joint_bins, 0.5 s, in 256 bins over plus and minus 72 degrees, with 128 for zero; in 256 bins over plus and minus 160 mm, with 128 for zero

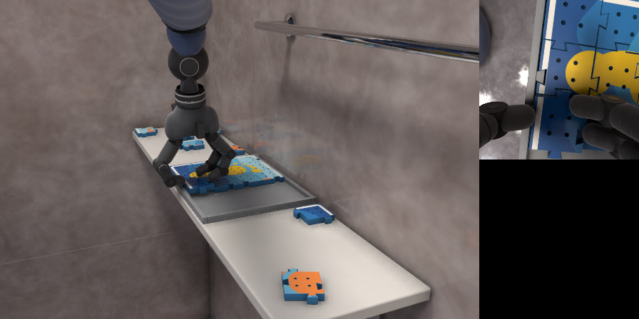R joints 102 43 -110 120 -66 0 161, 668 -155 24, 7 15 -99, 99 7 8, 38, tips 0 -34 159, 15 19 157, -15 34 160. Torso joints 579. Base. Camera 393 -1073 403, 36 87 -33, 92 -38 0

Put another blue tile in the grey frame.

130 128 129 129 126 130 129 86 128 126 130 128 141 132 128 131 131 128 128 128 128
